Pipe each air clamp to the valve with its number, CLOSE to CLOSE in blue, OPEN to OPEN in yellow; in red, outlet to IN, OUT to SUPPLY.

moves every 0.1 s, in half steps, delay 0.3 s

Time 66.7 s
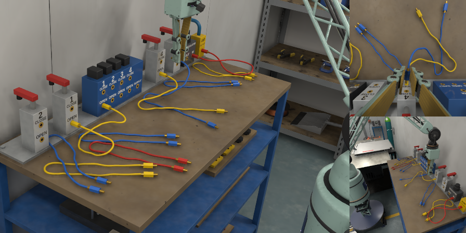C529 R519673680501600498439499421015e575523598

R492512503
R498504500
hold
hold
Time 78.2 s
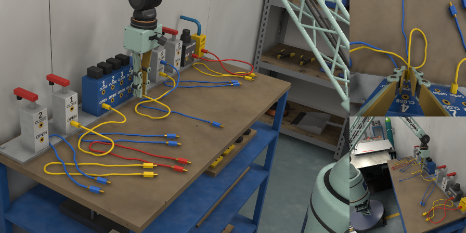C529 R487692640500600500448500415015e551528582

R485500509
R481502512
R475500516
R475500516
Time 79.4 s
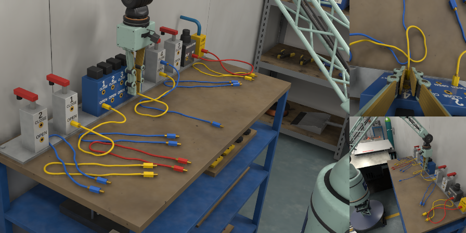C529 R481692643502600498448500415015e548532585

hold
hold
R502498498500500500510
R502498498500500500509
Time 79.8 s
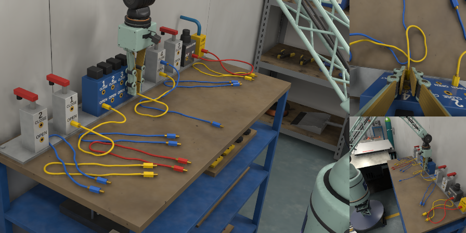C529 R481692643500600500448500415015e549531584

hold
hold
R502498500
R502490500
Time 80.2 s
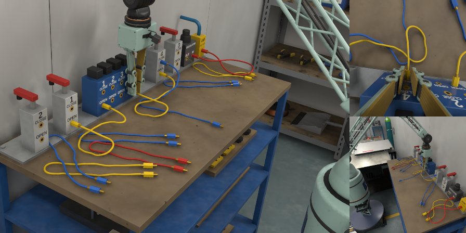C529 R482692643500600500448500415025e549531584

R506474496500502500500
R515454491500504500500
R529436482500510500500
R540420477500518500500
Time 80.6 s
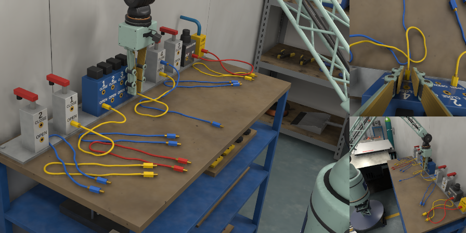C529 R482690643500600500448500415025e549530584

R550424472500530500500
R560438469498546498500
R564464469498562498525
R564486471498576498500
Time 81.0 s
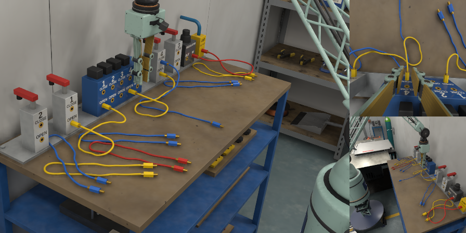C529 R489676639499600501439500420025e557521578

R564502473498584498500
R562510475496586498500
R562512475496586496500
R562512475498586496500
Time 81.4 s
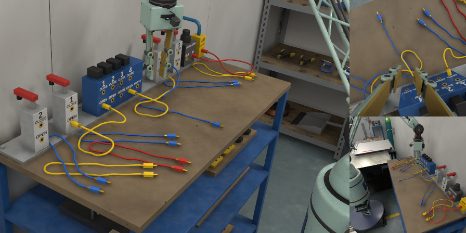C529 R502670633499600501410499457045e568510571

R562512475498586498500
R562510475498586498500
R562510477498586498500
R562512475498588498500
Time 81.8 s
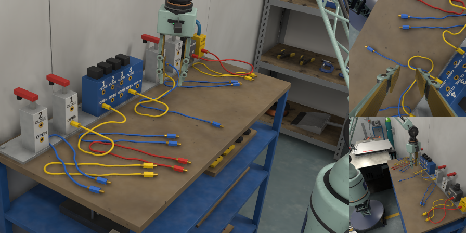C529 R515672628499600500402499520050e574505569

R564512475500588498500
R566512473498590496500
R564514473498590496500
R562518475498588498500
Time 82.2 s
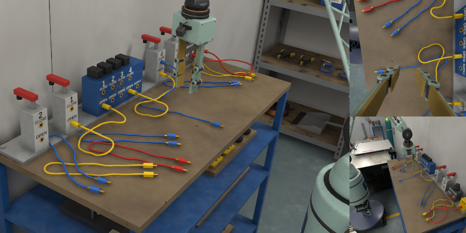C529 R528675623498600500434499575050e581501567

R562528475500588498500
R562540477500586498500
R552550478498576498500
R543550483498564498500
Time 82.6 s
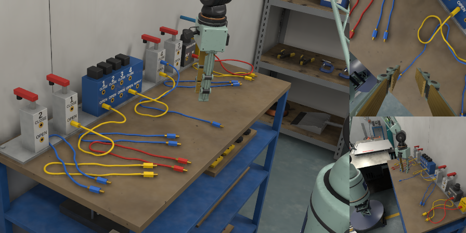C529 R542678618499600500493500600050e587498565

R529538490500544496500
R517524493500526498500
R508510495500510498500
hold
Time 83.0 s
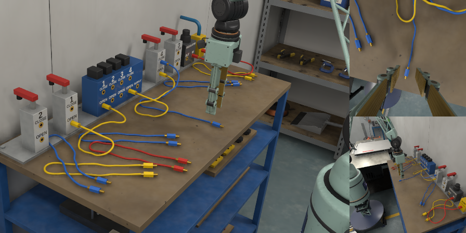C529 R552688614499600500545500589050e588500569

R498500500500500498500
R500500500
hold
hold
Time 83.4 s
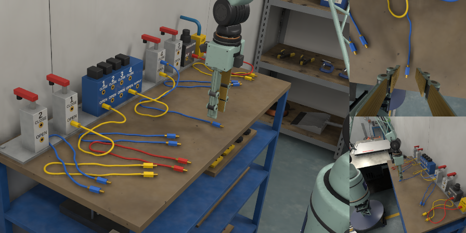C529 R554690613500600500551500586050e587501571

hold
R500508498500500500479
R502518498500498500500
R502532498
R504538498500498500500
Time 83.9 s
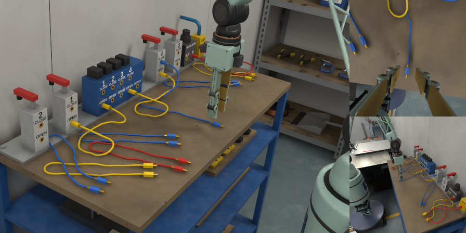C529 R554690613500600500551500586050e587501571

R502536498
R502530500
R500520500
R500514500
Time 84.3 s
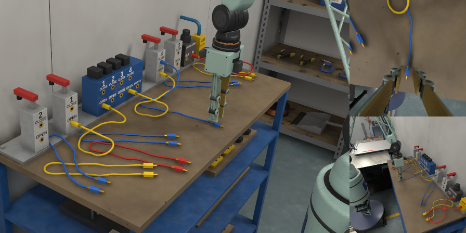C529 R554696613500600500551500586029e584504575

hold
hold
hold
R500500500500500500471
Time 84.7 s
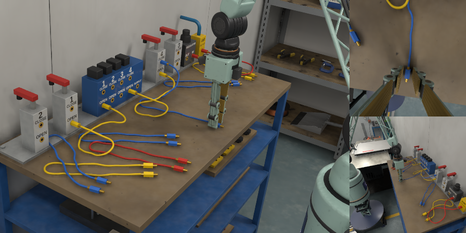C529 R554701613500600500550500586029e581507578

hold
hold
hold
hold
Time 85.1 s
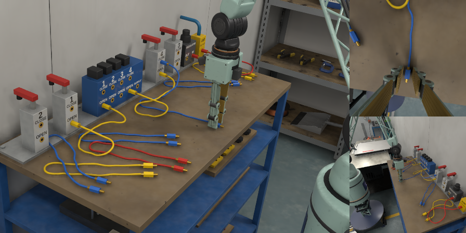C529 R554701613500600500550500586029e581507578

hold
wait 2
R500492500500498500500
R500482500500492500500
R494464502500480500500
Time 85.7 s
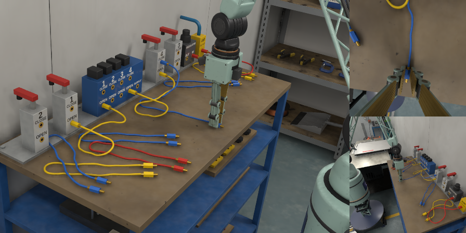C529 R554701613500600500550500586015e581507578

R485446507500464500500
R473424510500440500500
R463410515500422500500
R457406515498414500500
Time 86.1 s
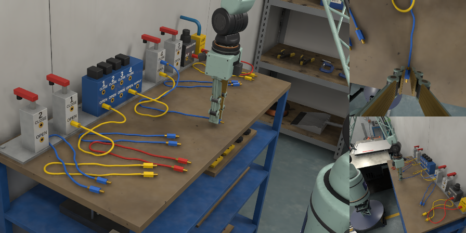C529 R553696613500600500541500591015e583505576

R455408518498412500500
R453414520498412500500
R451420520498412500500
R450430522500412500500
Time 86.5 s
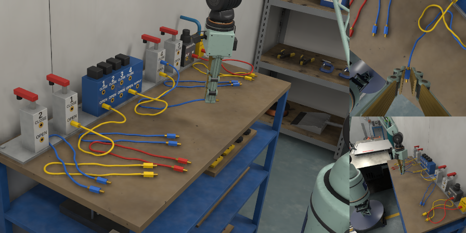C529 R546677616500600501486499599015e589497565

R444448523500410500500
R438466525498410500500
R430488528498410500500
R426500530498412502500
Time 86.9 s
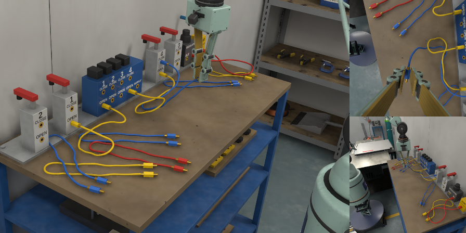C529 R536661620500600500429500570015e591493558

R424510530500412504500
R424512532500412504500
R422510532502410504500
R422512532502412504500
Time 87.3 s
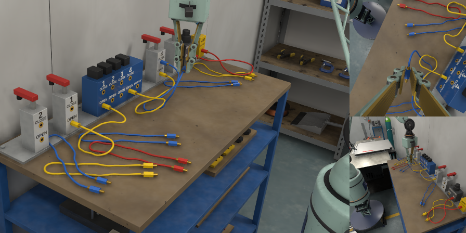C529 R521658625501600499401501513015e584497561

R422512530500412504500
R426522530500418502500
R428534530500428504500
R438552527502450504500
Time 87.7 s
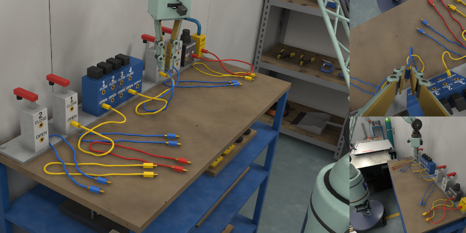C529 R505660632501600499414501450015e574504566

R454566524502472504500
R467568519502488504500
R479558516502496504500
R487538509
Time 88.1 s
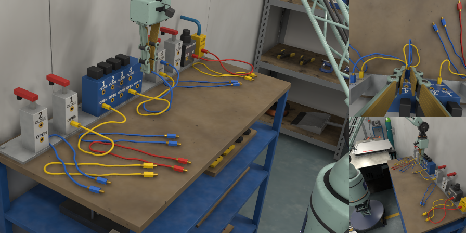C529 R491668637502600499445500417015e562514573

R492522505
R498508502
hold
hold
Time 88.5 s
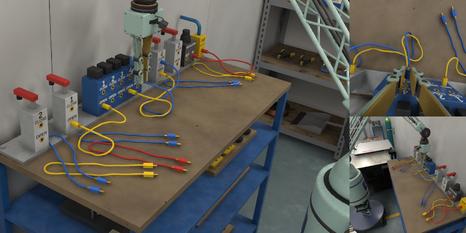C529 R487679640501600499448500415015e556522578

hold
hold
hold
R492502503
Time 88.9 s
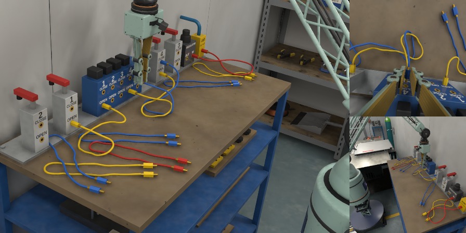C529 R487679640500600500448500415015e556522578

R485502507
R483502509
R487500509
R487500509
R487500509
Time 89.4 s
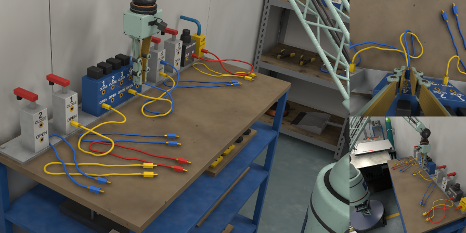C529 R485680641500600500448500415015e555523579

hold
R492502505
hold
hold
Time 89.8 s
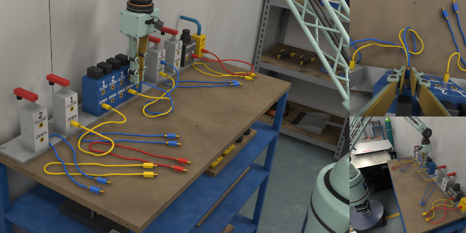C529 R483679642501600500448500415015e553525580

hold
hold
R494502502
R490502505
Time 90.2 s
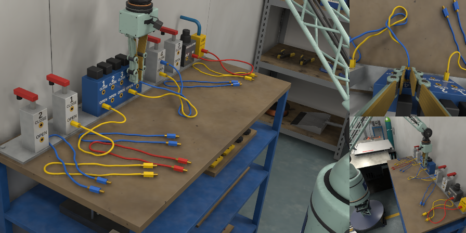C529 R482679643500600500448500415015e553525580

R485502509
R481502512
R477502514
hold
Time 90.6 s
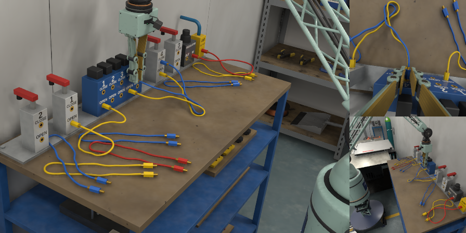C529 R482679643501600499448500415015e553525580

R485502509
hold
hold
R494502502
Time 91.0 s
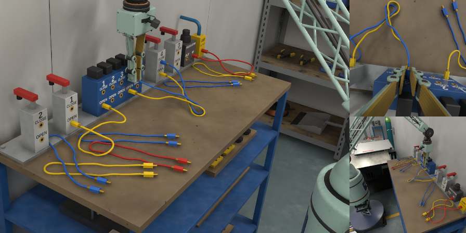C529 R481679644502600499448500415015e551527581

R502502498
R504502498
hold
R502500498
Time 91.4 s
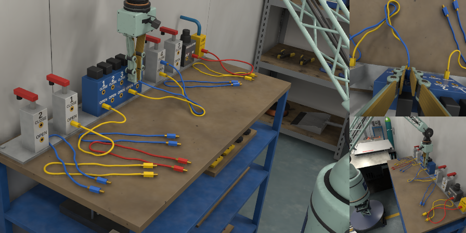C529 R481679644501600500448500415015e552526581

hold
R502500498500500500510
R502500498500500500509
hold
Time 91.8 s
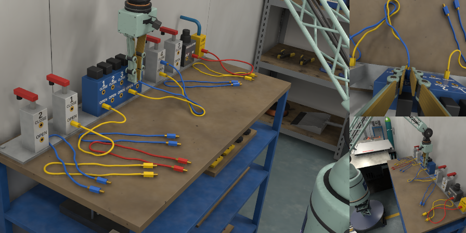C529 R481680643500600500448500415015e552525580

hold
hold
R502494498
R506484496
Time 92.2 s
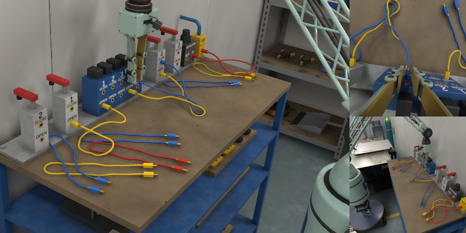C529 R481680643500600500448500415025e553525580

R517466489500502500500
R533454485500506500500
R557450487500518500500
R576458500498532498525
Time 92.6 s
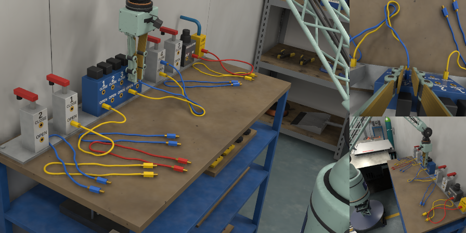C529 R482677643500600500448500415025e553524580

R592474523498552498500
R598492546498566498500
R606506566498578498500
R607512578498584498500
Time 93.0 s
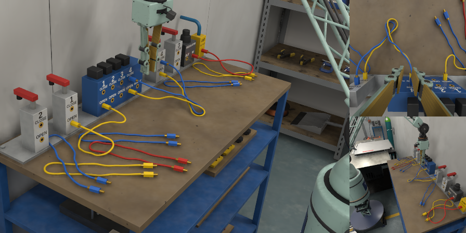C529 R495668641499600501434500425026e563515575

R605514582498586498500
R607512582500586498500
R607514580502586496500
R605514578502584496500
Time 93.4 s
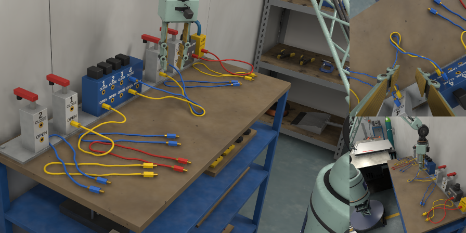C529 R517669656499600499404499474050e575512582

R605514580502584496500
R607514580502586498500
R607514580502586498500
R605514580502584496500
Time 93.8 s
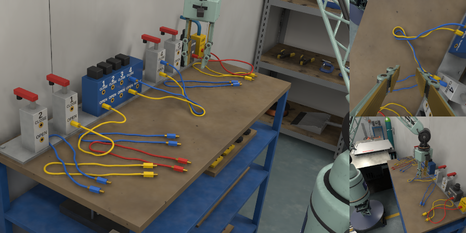C529 R538672673499600499406499535050e585514592

R605514582502586496500
R605514582504586496500
R605516580504584496500
R600518576504582498500
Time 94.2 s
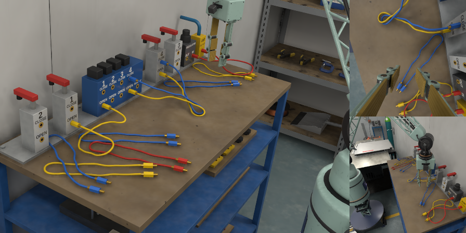C529 R560675690499600498445501584050e596518603

R594530571502576498500
R581540564502568498500
R562552551504554496500
R547552536504540496500
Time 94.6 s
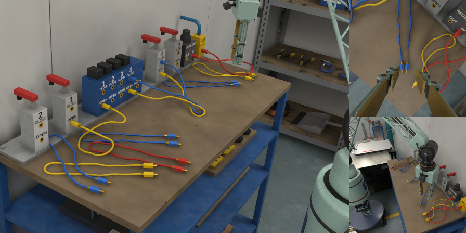C529 R582678706499600499504501600050e607524614

R528542522504524498500
R515530515504514498500
hold
R500504502
